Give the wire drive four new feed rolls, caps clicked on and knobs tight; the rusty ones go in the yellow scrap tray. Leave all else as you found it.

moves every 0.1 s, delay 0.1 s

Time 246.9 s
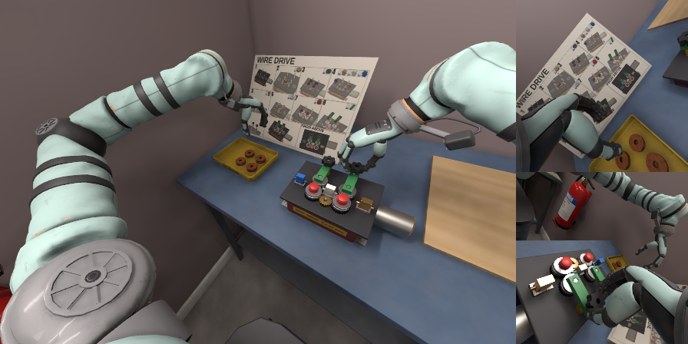C546 R548581323500600500406500533022t513519604i520555605m505554605e596552251 L490574366500600501427500431048t513491605i520430605m505430606e407542318

R501500499500552500500
R500500498501553500500
R500500498501553500500t503521494
R500500498500553500500
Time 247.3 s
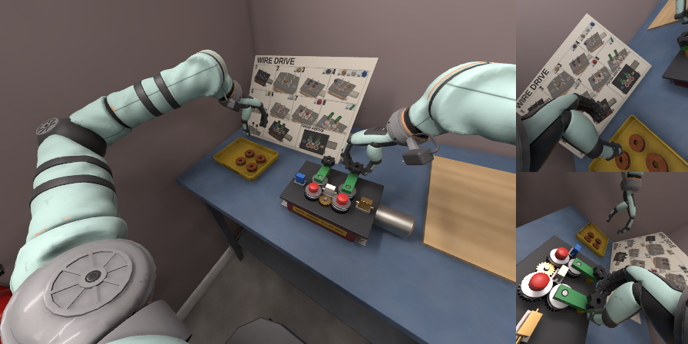C546 R548581323501600499451501587022t511519604i520554605m505554605e602543244 L490574367500600501427500431048t513491605i520430605m505430606e407542319

R499500498500554500500
R499500498501550500500
R499499498501531500500t505521494
hold
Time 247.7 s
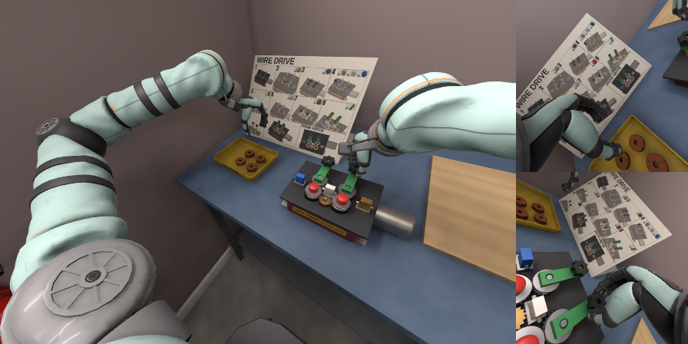C546 R548581323499600500528501596022t511519604i520554605m505554605e594528247 L490574367500600500427500431048t513491605i520430605m505430606e407542318

R499500498500502499500
hold
hold
Rt504516496i499493498m500492497
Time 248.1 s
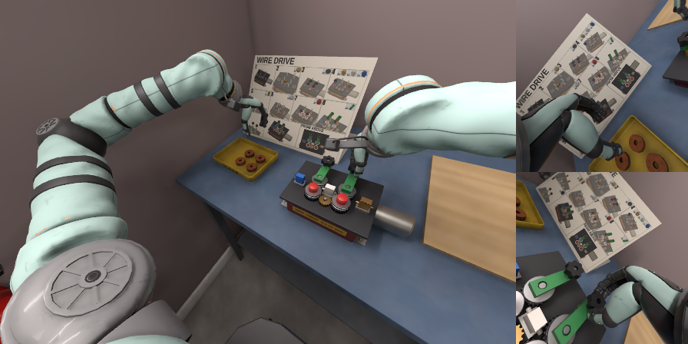C546 R548581323500600500537500593022t511519604i520554605m505554605e592526248 L490574367500600501427500431048t513491605i520430605m505430606e407542318

Rt501506499i500498499m500497499
Rt500499500i500501500m500501500
Rt500499500i500501500m500501500
Rt500498500i500502500m500502500
Rt501498500i500502500m500502500
Rt501495500i500506500m500507500
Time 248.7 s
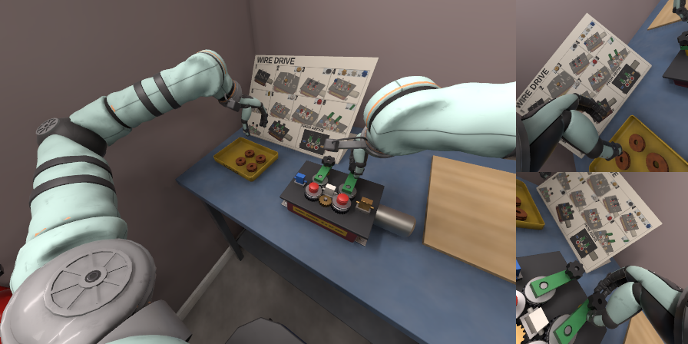C546 R548582323500600500537500593027t511517604i520557605m505557605e592526248 L490574366500600500427500431048t513491605i520430605m505430606e407542318

Rt501491500i500511500m500514499
Rt501487500i500516500m500516500
R501498499i500514500m500513500
hold
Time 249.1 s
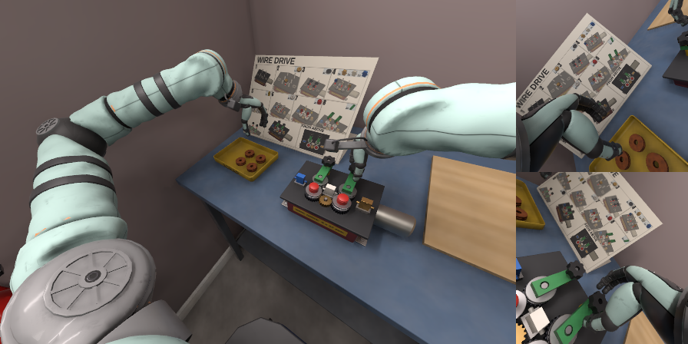C546 R548582323500600500537500593051t512507605i521570605m505571605e592526248 L490574366500600501427500431048t513491605i520430605m505430606e407542318

hold
hold
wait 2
R503498503
R505497509
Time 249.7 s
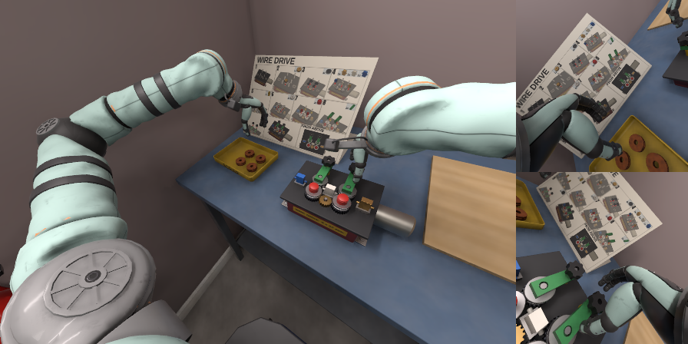C546 R548582323500600500537500593060t512503604i521576605m505576605e592526248 L490574366500600500427500431048t513491605i520430605m505430606e407542318

R501498515
R496499519
R499499519t501502500
R506498517
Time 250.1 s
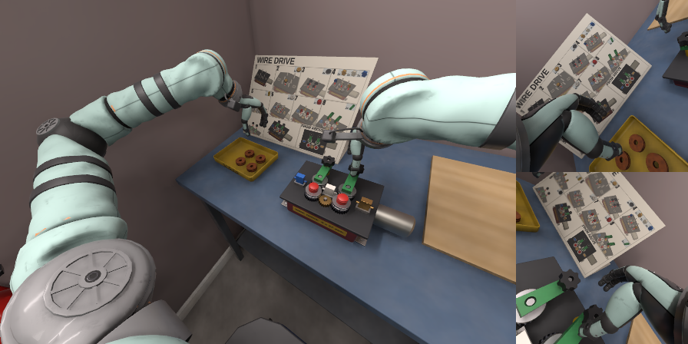C546 R548581329500600499537501593065t512498604i520576605m505576605e588528251 L490574367500600501427500431048t513491605i520430605m505430606e407542318

R514499511t498508501
R519500504t495508501
R519499494t492507500
R515499485t489504500
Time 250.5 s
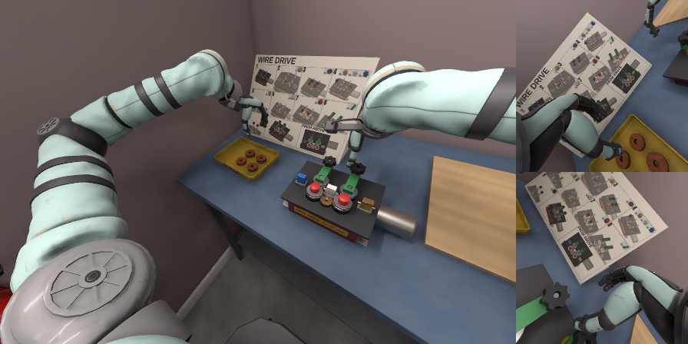C546 R552581335500600499537501593060t522503605i520576605m505576605e589530252 L490574366500600500427500431048t513491605i520430605m505430606e408542318

R505499480t489498499e510496491
R495499480t492494499e505495494
R487499486t496491499e498496500
R483499494t500492500e493497504
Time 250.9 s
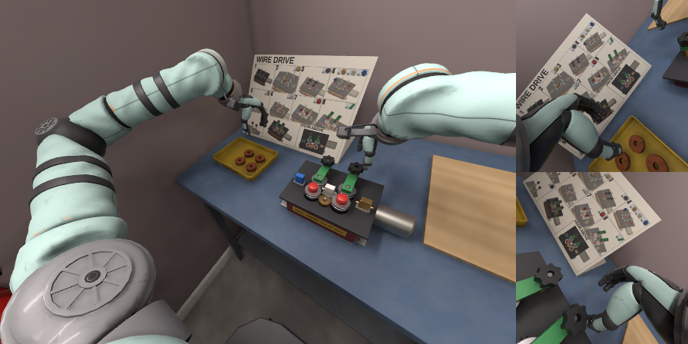C546 R554581328500600500537500593053t508510604i520576605m505576605e592528248 L490574366500600501427500431048t513491605i520430605m505430606e406542318

R484499503t504492500
R487498510t509495501
R495499515t512500502
R503499518t514506502
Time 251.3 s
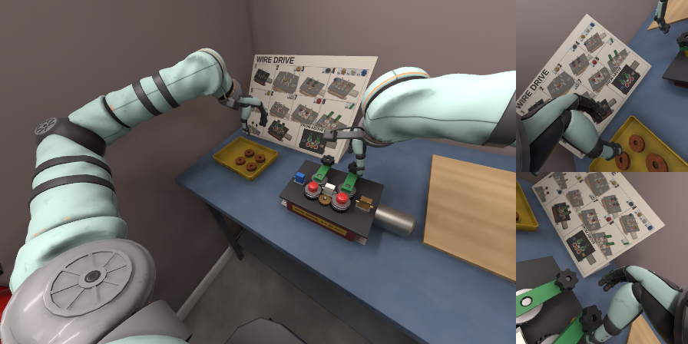C546 R548581329500600500536500593067t501496602i520576605m505576605e588527251 L490573366500600501427500431048t513491605i520430605m505430606e407542319

R513499515t509511502
R519500506t502513501
R519500494t497512501
R515499485t494509500
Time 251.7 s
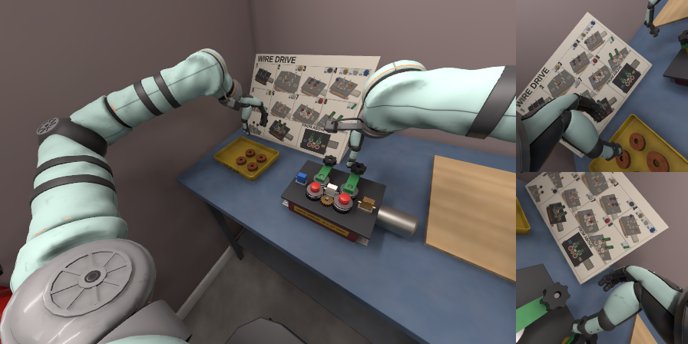C546 R552581334500600499537501593064t524499604i520576605m505576605e589529252 L490574366500600500427500431048t513491605i520430605m505430606e408542318

R507499480t491502500
R497500479t490494500
R487500484t488486500
R481500491t492480500
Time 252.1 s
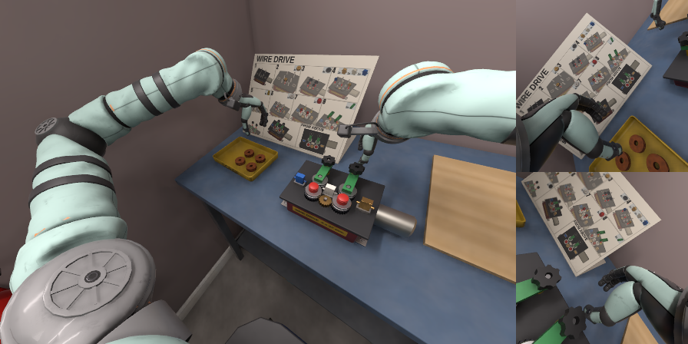C546 R555581329500600500537500593042t516521603i520576605m505576605e592528248 L490573366500600500427500431048t513491605i520430605m505430606e406541317

R480500500t498477500
R483499509t507480500
R492499515t513489501
R502499517t516498502
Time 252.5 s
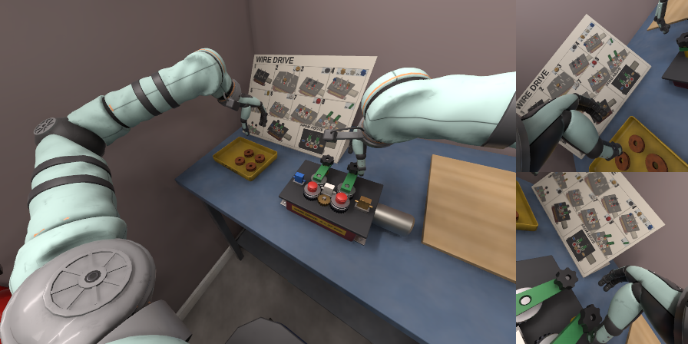C546 R548581329500600500536500593067t499496602i520576605m505576605e588528251 L489573366500600501427500431048t513491605i520430605m505430606e406542318

R513499514t512506502
R519500506t505510502
R519500495t498512501
R516499486t493511501
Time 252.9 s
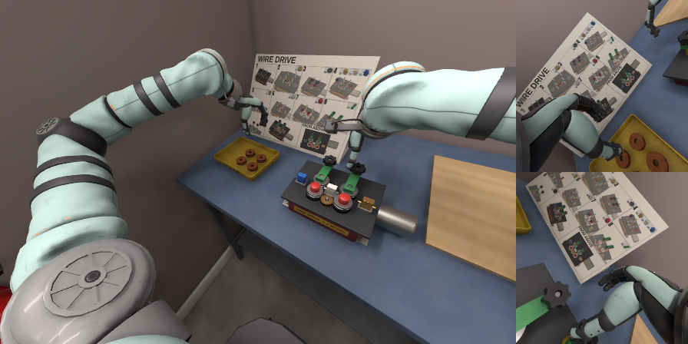C546 R552581334500600499537501593070t524493603i520576605m505576605e589530252 L490574366500600500427500431048t513491605i520430605m505430606e408542318

R509499482t489510502
R502500481t482507502
R495500482t478502502
R490501484t475496502
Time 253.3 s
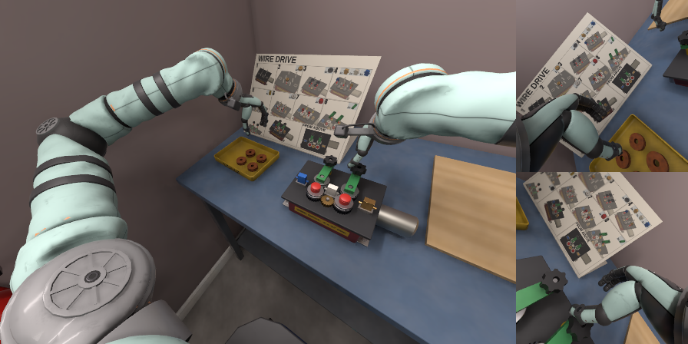C546 R554581329500600500538500592054t536509602i520576605m505576605e593528248 L490574366500600500427500431048t513491605i520430605m505430606e408542318

R490501484t477496501
R493499484t480499499
R495498490t491499499
Rt501498500
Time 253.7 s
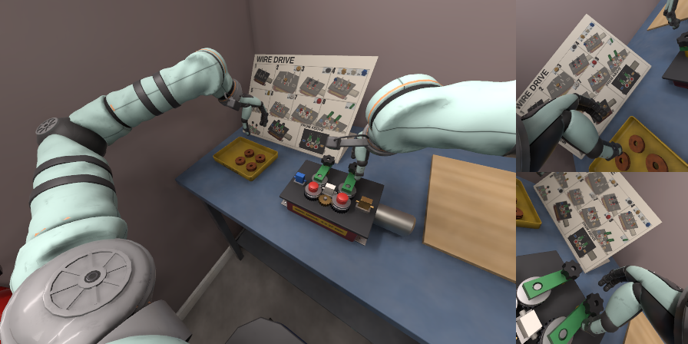C546 R548581323500600500537500593058t509505604i520576605m505576605e592526248 L490573366500600501427500431048t513491605i520430605m505430606e407542318

R499499498t506498501
Rt506499501
hold
hold
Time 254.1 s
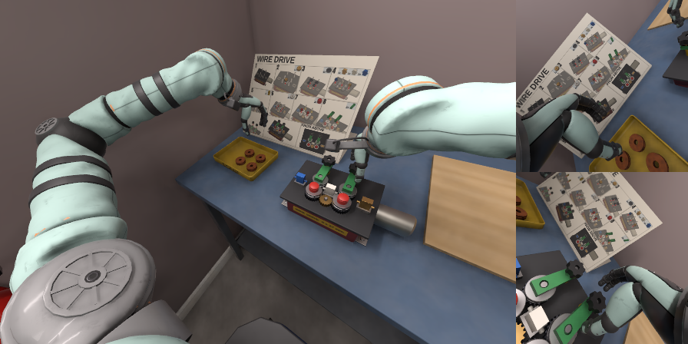C546 R548581322500600500537500593060t511503604i520576605m505576605e592525247 L490573366500600500427500431048t513491605i520430605m505430606e407542318

Rt501500500
hold
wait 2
R502498504500500501500
R504498511
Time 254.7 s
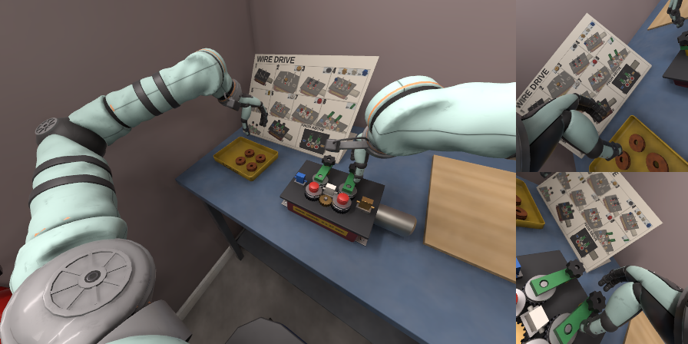C546 R548581322500600500537500593060t513503604i520576605m505576605e592525247 L490573366500600500427500431048t513491605i520430605m505430606e407542318

R500499516
R496499519
R499498519
R506498517t501506501
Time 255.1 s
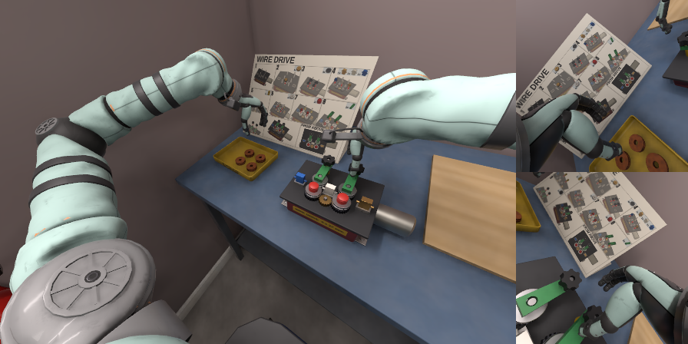C546 R548581329499600499537501593065t512498604i520576605m505576605e589528251 L490573366500600501427500431048t513491605i520430605m505430606e407542318

R513499511t498507501
R518499504t496508501
R519499494t493507500
R516500486t489505500
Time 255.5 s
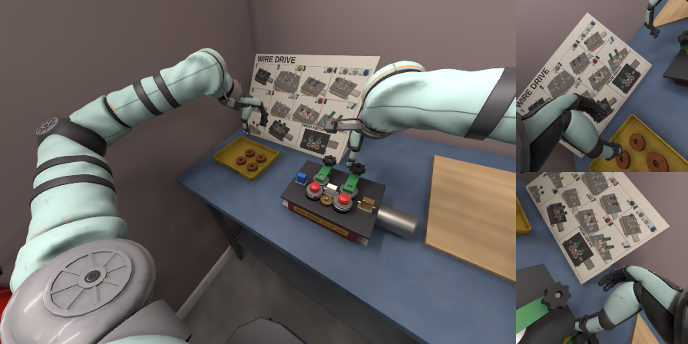C546 R552581334499600499537501593061t521502605i520576605m505576605e589530252 L490574366500600500427500431048t513491605i520430605m505430606e408542318

R506500481t488499499
R496499479t491494499
R487498485t495491499
R482498493t500489499
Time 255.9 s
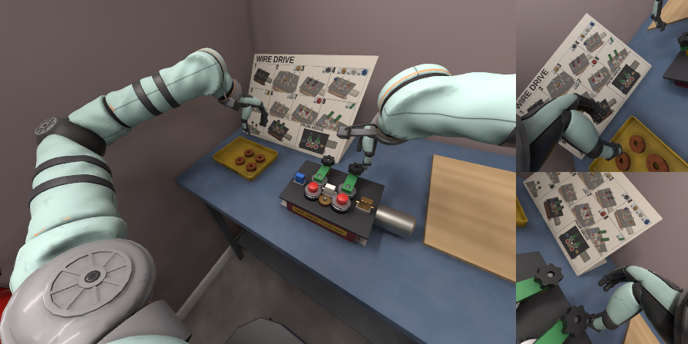C546 R554581328499600500537500593051t508512604i520576605m505576605e592529248 L490573366500600500427500431048t513491605i520430605m505430606e406541318

R477499504t504490500
R477499509t510493501e481499513
R492498495t514500502
R511499480t510503501
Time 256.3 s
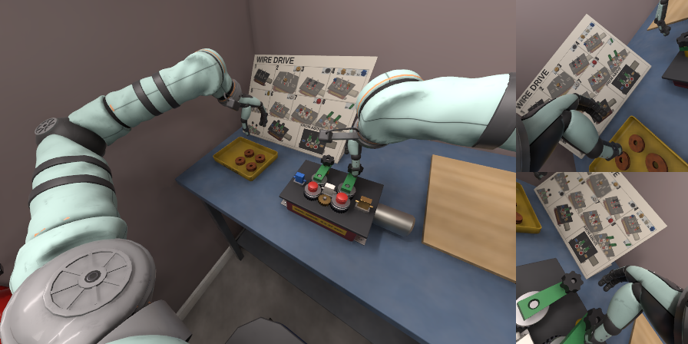C546 R546582330499600500536501593065t505498603i520576605m505576605e587528252 L490573366500600501427500431048t513491605i520430605m505430606e407542319

R526499486t504504501
R529498500t500504500
R509498507
R485498508
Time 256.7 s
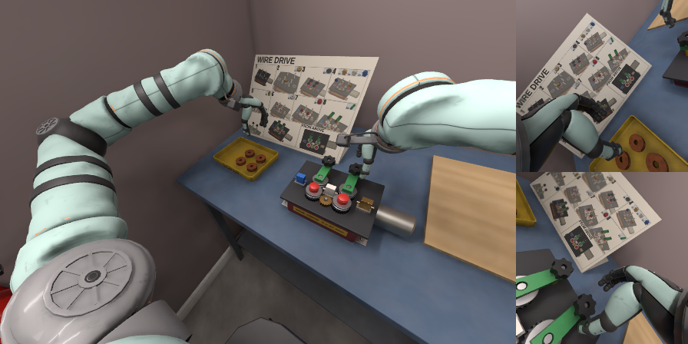C546 R553582325499600500537500593062t514501604i520576605m505576605e594528247 L490574366500600501427500431048t513491605i520430605m505430606e407542318

R473498510
R473498508
R490498494t511507502
R511500480t506505501
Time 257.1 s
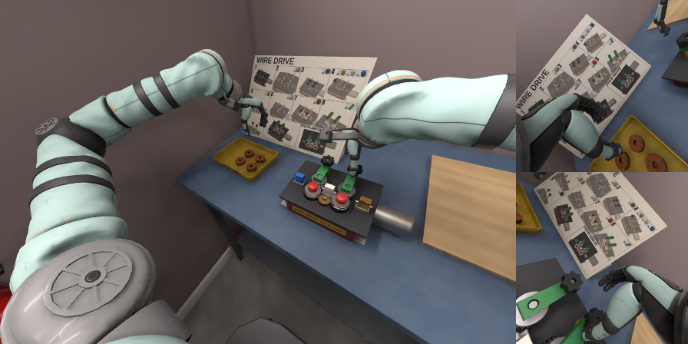C545 R546582330500600500536501593063t509500604i520576605m505576605e587528253 L490573367500600501427500431048t513491605i520430605m505430606e407542319

R526499486t501501500
R529498500
R509498506
R485498508
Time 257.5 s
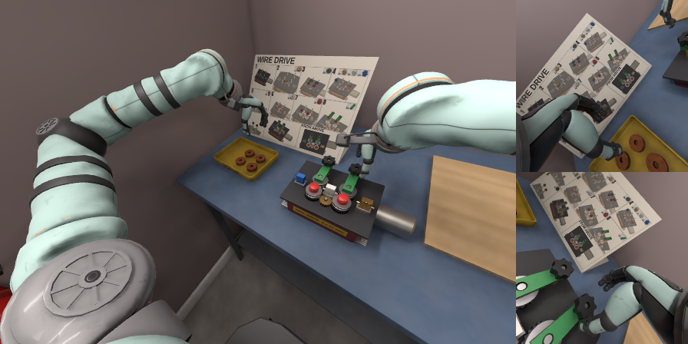C546 R554582326499600500537500593060t514503604i520576605m505576605e594528247 L490573366500600501427500431048t513491605i520430605m505430606e407542318

R473498510
R473498508
R490498494t512507502
R511500480
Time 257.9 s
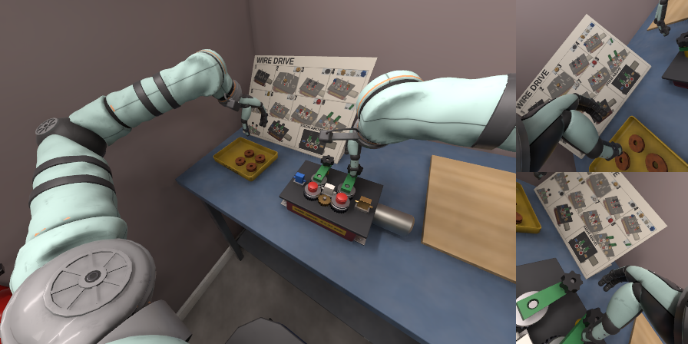C545 R546582330500600500536500593064t509499604i520576605m505576605e587528253 L490573367500600501427500431048t513491605i520430605m505430606e407542319

R526499486t501502500
R529498500t499500500
R509498507t498499500
R484498508
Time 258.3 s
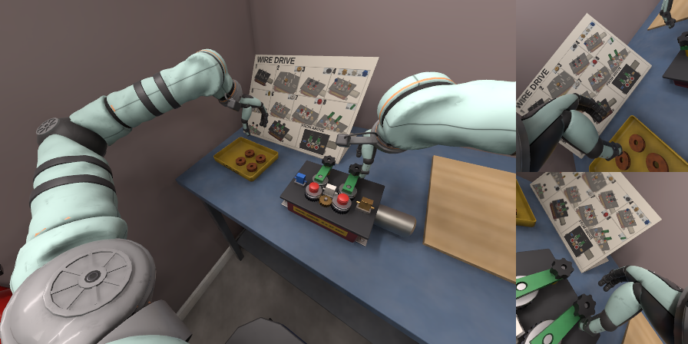C546 R554582326499600500537500593059t514504605i520576605m505576605e594528247 L490573366500600501427500431048t513491605i520430605m505430606e407542318

R473498509
R473498508t507503501
R489498491t511508502
R506500474t505505500
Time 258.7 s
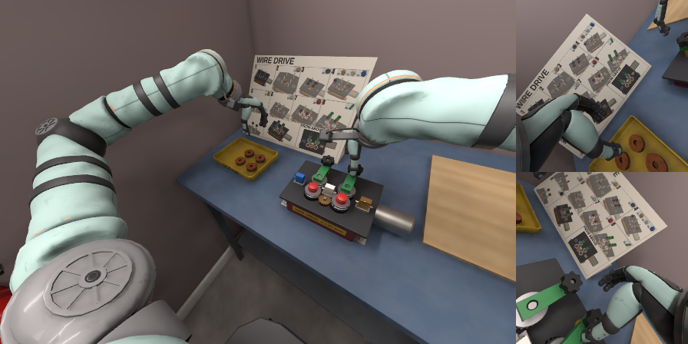C546 R546582330500600500536501593064t509499604i520576605m505576605e587528252 L490573367500600501427500431048t513491605i520430605m505430606e407542319

R510499477t501502500
R505498489t499500500
hold
hold
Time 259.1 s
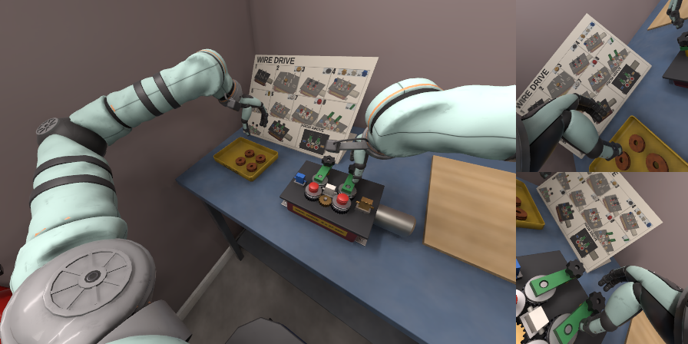C546 R548582322499600500537500593059t514504605i520576605m505576605e592526248 L490574366500600501427500431048t513491605i520430605m505430606e407542318

hold
R501498498
R501498498500487500500t499505500i500494500m500494500
R500498498500465500500t499510500i500488500m500489500e523521489
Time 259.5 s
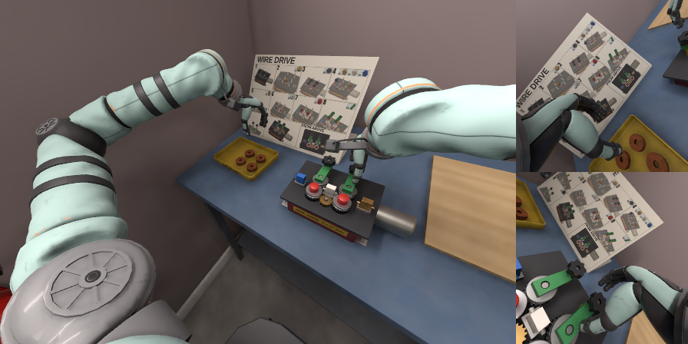C546 R548582322500600500537500593060t513503605i520576605m505576605e592526247 L490574366500600500427500431048t513491605i520430605m505430606e407542318

R501499498500451500500t500511500i500487500m500488500
R501499498501447501500t500510500i499488500m500488500
R501499499501446501500t500510500i499488500m500488500
R501499500501445501500t500510500i500495500m500495500
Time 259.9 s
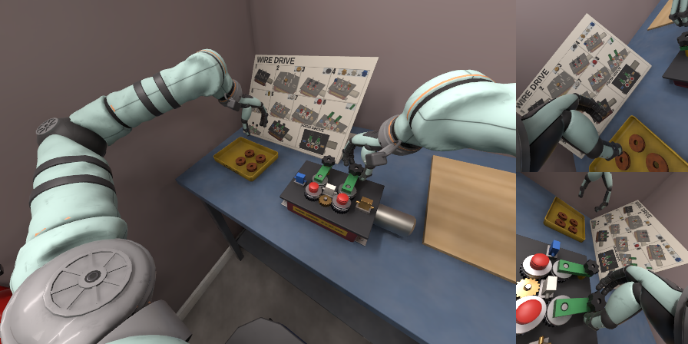C546 R547582322500600499473501596037t513514605i520562605m505564605e602537243 L490574366500600501427500431048t513491605i520430605m505430606e407542318

R500499499500445501500t500509500i500495500m500494500
R500499498500446501500t500500499i500498500m500499500
R499499499501458501500t499509497i499494498m500494498
R499499499500480501500t499519493i498489496m499489495
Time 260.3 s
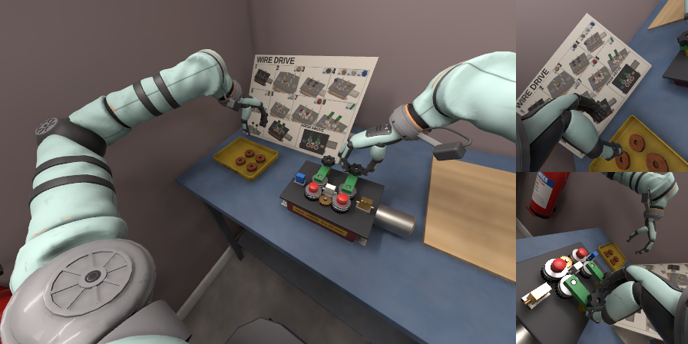C546 R548582322500600500410500544025t514520605i520557606m505557606e599551249 L490574366500600501427500431048t513491605i520430605m505430606e407542318

R500498498500495500500t500527490i498487495m499487494
Ri499488496
Rt500526491i499487496
hold
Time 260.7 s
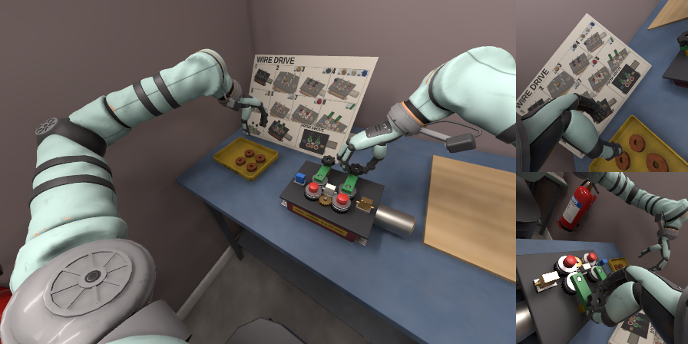C546 R548582322499600500404499527022t515521604i520555605m505555605e596552251 L490574366500600501427500431048t513491605i520430605m505430606e407542318

Rt499526491
hold
hold
hold
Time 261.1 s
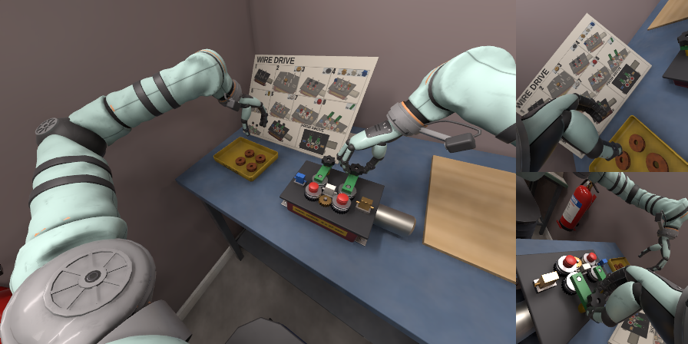C546 R548582322499600500404499528022t514520604i520555605m505555605e596552251 L490574366500600501427500431048t513491605i520430605m505430606e407542318

R500498499500511500500
R500498499500532500500
R500498499500546500500
R501498499500550500500
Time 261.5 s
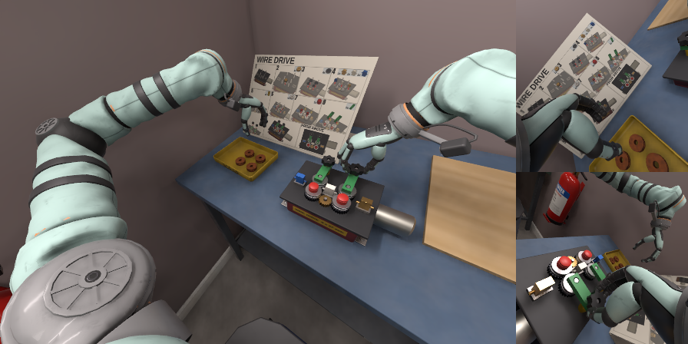C546 R548582322500600500413500549021t512521604i521554605m505555605e599551248 L490574366500600500427500431048t513491605i520430605m505430606e407542318

R501498499500551500500
R501498499500551501500
R501498499500550501500
R501498499500551500500t506526491
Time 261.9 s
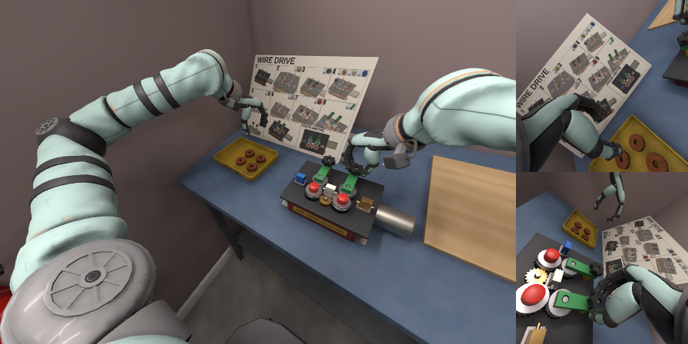C546 R548582322500600499471500596021t509521604i521554605m505556605e602537243 L490574367500600500427500431048t513491605i520430605m505430606e407542318

R501498499500551500500
R501498499500551500500t510525491m500487495
R502497498501540500500
R502497498501519499500
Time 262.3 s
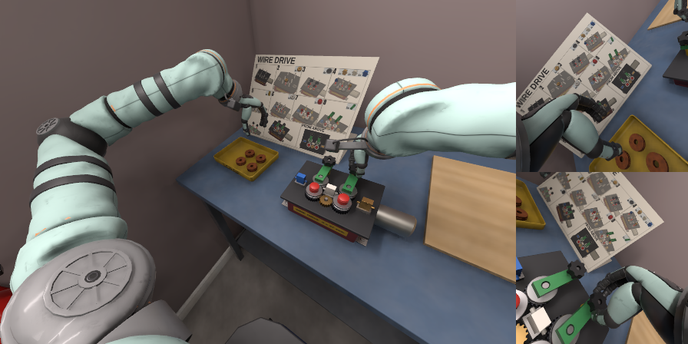C546 R548582322499600499546501589020t505522603i521553605m505556605e589523248 L490574366500600500427500431048t513491605i520430605m505430606e408542318

Rt514525491
hold
Rt516526491m499486494
Rt508513497i498495498m499493497
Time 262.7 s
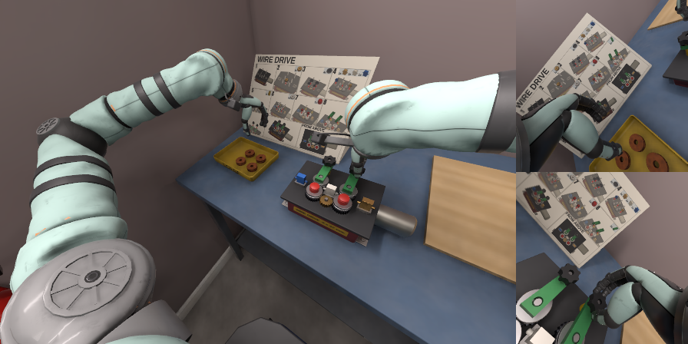C546 R548582322500600500560500580020t505522603i522553605m506556605e585520250 L490574366500600500427500431048t513491605i520430605m505430606e408542318

Rt499500500i500499500m499500500
Rt499499500i500501500m500501500
R501498498500501501500t500499500i500502500m500502500
Rt500499500i499502500m500502500
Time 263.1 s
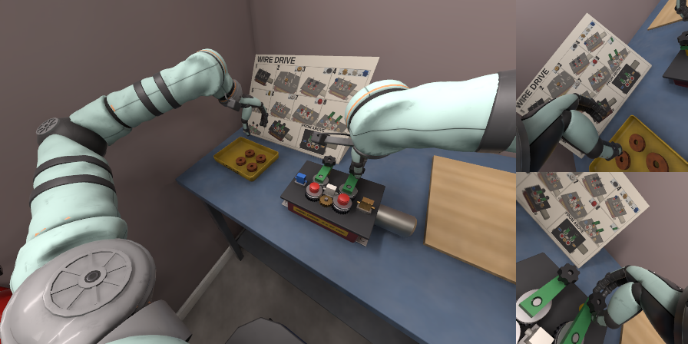C546 R548582322500600500560499580023t504520604i522554605m506557605e585520250 L490574366500600500427500431048t513491605i520430605m505430606e408542318

Rt500498500i500502500m500503500
Rt503492500i500509500m500508500
Rt506488500i499515500m500512500
Rt507490501i498513500
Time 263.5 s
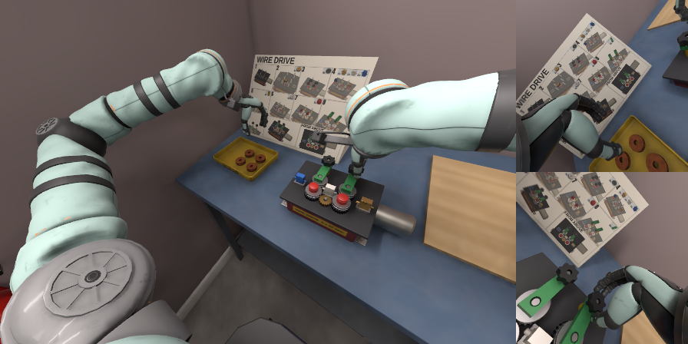C546 R548582322500600500560500580030t505517604i522558605m506561605e584520250 L490574366500600501427500431048t513491605i520430605m505430606e407542318

Rt505495501i498507500
hold
Rt502500500
R500497498
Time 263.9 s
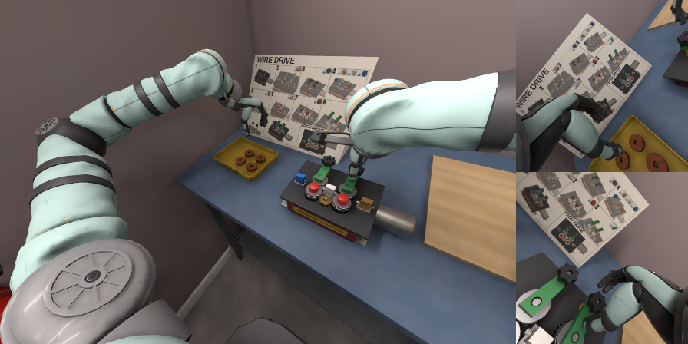C546 R548582322500600500560500580050t512508605i520570605m506571605e584520250 L490574366500600500427500431048t513491605i520430605m505430606e407542318

R500494498
R500490498
R501486498
R501482497
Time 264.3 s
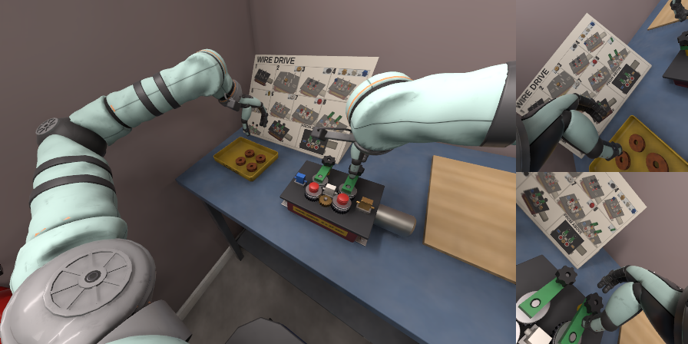C546 R548579322499600500560500580050t513508604i520570605m506571605e584519249 L490574366500600500427500431048t513491605i520430605m505430606e407542318

R501478496
R502473490
R504467480
R506467471
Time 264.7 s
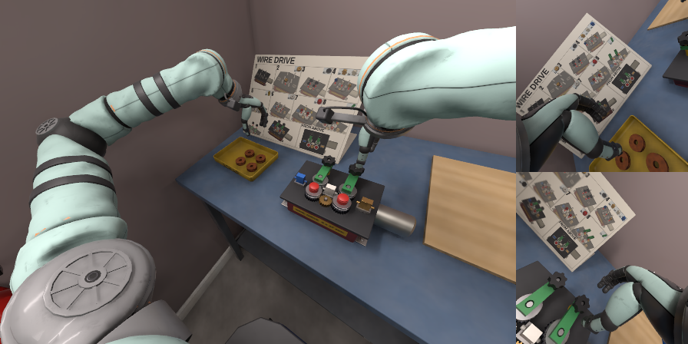C546 R549569319500600500560500580050t513508604i520570605m506571605e585514246 L490574366500600500427500431048t513491605i520430605m505430606e407542318

R508474465
R508484466499499500500
R507493470
R505499479
